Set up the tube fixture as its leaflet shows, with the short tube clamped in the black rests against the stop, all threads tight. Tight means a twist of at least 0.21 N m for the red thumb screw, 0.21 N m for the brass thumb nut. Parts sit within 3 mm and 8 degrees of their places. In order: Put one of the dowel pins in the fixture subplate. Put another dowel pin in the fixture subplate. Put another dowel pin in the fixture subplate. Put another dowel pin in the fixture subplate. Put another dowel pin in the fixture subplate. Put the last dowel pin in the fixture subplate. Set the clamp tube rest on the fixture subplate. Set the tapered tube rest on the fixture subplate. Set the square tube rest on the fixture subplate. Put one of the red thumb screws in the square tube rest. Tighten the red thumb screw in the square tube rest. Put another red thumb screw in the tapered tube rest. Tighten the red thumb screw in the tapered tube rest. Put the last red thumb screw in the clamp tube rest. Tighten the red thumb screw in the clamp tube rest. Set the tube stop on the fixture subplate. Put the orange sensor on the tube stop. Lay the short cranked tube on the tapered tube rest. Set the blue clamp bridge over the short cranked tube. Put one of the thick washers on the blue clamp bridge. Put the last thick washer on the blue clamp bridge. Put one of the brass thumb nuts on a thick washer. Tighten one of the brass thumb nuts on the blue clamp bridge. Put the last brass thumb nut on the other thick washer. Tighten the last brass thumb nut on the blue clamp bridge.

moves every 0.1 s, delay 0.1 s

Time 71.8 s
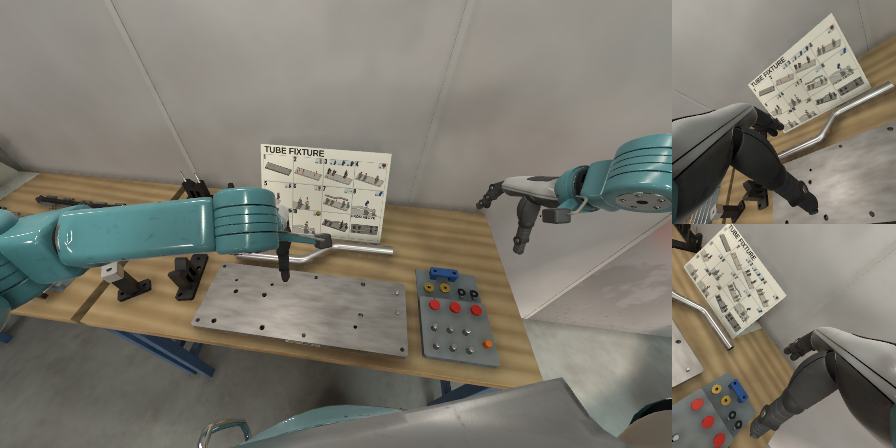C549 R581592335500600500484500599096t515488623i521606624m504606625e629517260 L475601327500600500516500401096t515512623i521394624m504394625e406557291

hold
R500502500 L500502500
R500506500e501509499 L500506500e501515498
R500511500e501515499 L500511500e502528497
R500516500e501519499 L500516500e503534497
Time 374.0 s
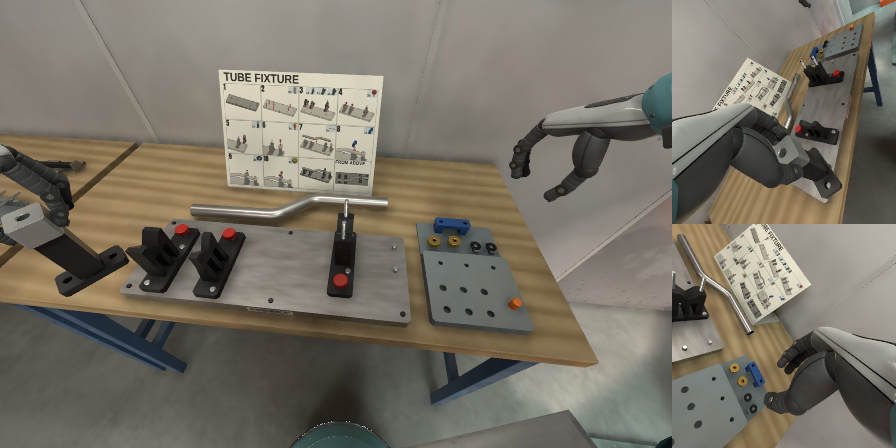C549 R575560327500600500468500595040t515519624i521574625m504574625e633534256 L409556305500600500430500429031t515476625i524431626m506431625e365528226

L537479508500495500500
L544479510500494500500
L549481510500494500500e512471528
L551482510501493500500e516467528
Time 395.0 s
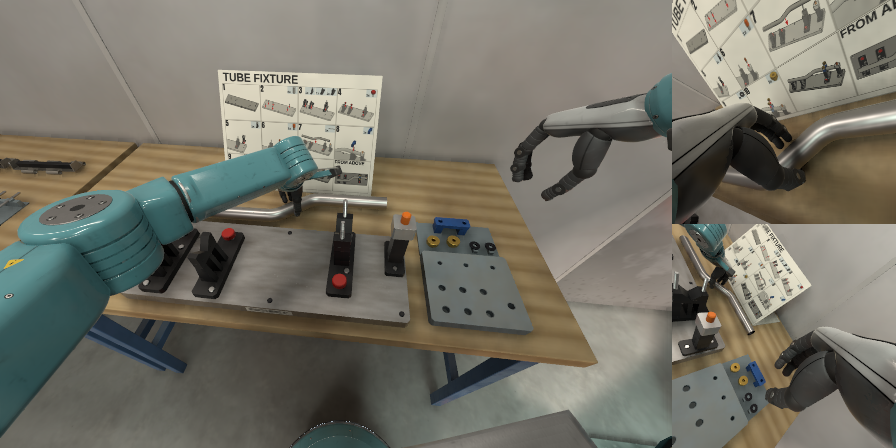C549 R575559326500600500467500595030t515524624i524570625m506569626e633535256 L472615372500600499549499413043t515483625i524425626m506425625e436555296

Lt500495500i500507500m500505500
Lt500495500i500506500m500505500
Lt500496500i499500500m500505500
Lt500501500m500505500
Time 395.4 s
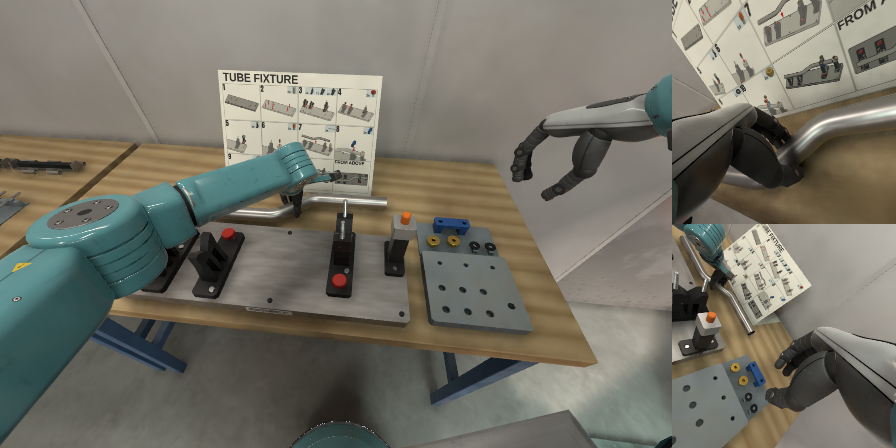C549 R575559326500600500467500595030t515524624i524570625m506569626e633535256 L472616372500600500549500413032t515478625i524431626m506431625e437556296

Lt500494499i499505499m500502499
Lt501486497i499510498m500505498
L500498499t502477494i499513497m500509496
L500490499t502476493i499513497m499510496
L500479500
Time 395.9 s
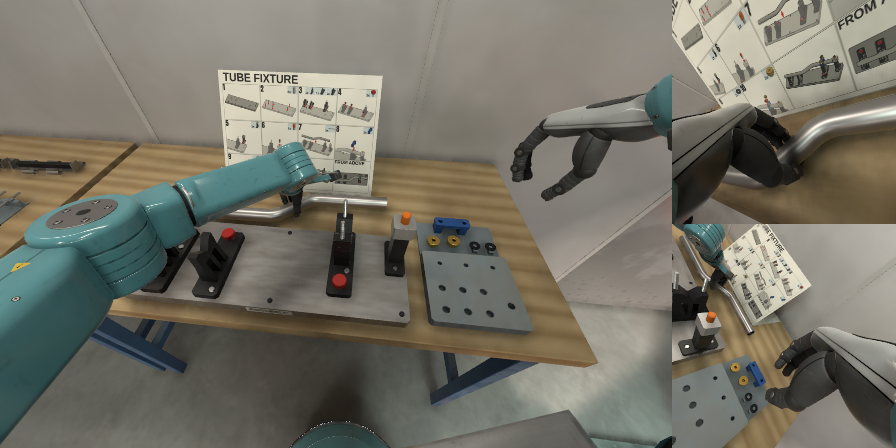C549 R575560326500600500467500595030t515524624i524570625m506569626e633535256 L472616372500600499549499413029t515476625i524432626m507433625e436556296

L500470499
L499465495i498513496m500511496e489481502
L498465490e484481501
L496467486e481484500
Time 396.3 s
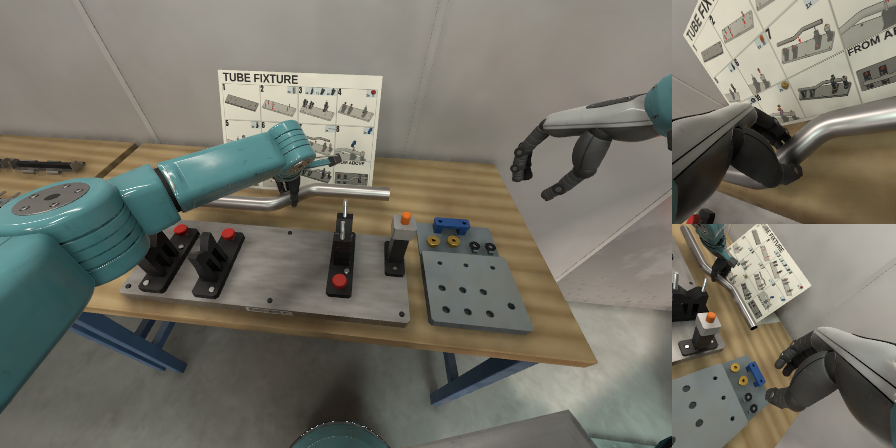C549 R575560326500600500467500595030t515524624i524570625m506569626e633535256 L472604371500600500549500413028t515476624i524433626m506433625e433551296

L496470482e481486499
L496471481e481486497
L496471479e482486497
L495472478e483487497
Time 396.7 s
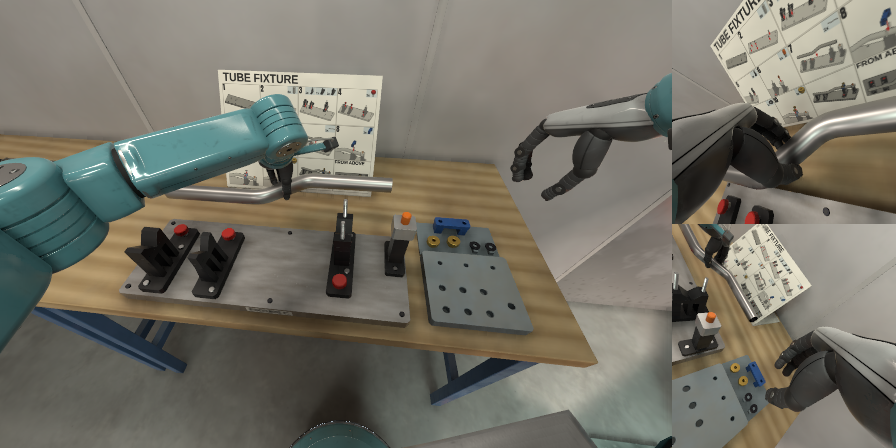C549 R575559326500600500467500595030t515524624i524570625m506569626e633535256 L470592363500600500549500413028t515476624i524433626m507433625e425545296

L495473478e483487496
L495474478500501500500e484488495
L495474477e485488495
L495475476e486488495
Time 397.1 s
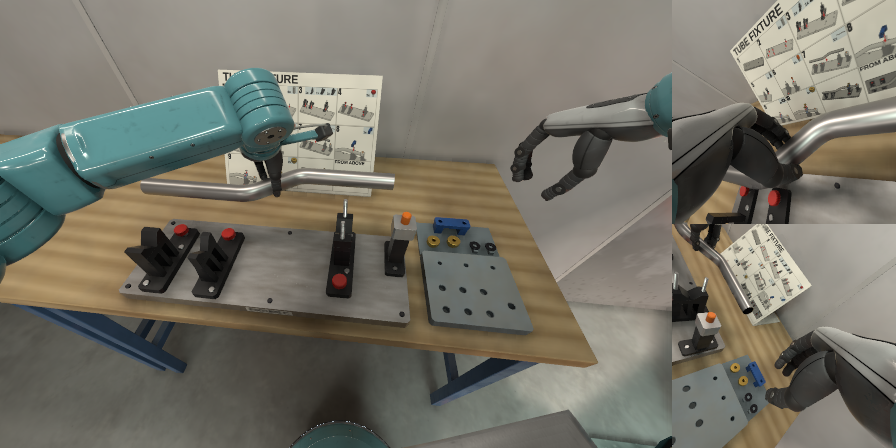C549 R575560326500600500467500595030t515524624i524570625m506569626e633535256 L468582354500600500548500412028t515476624i524433626m507433625e417540294

L494476475e487489495
L494477474e487483494
L494478473e486474492
L494480472e486469490
